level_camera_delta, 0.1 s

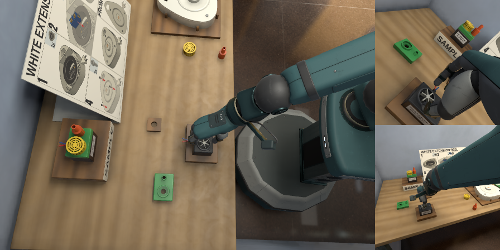R 95 681 181, 1 100 -7, -99 0 -11, 22, tips 15 21 124, 15 73 125, 6 44 74. Camera 769, 7 95 31, 100 -7 0

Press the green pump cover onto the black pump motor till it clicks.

R500498500500500500500t500500500i500500500m500500500
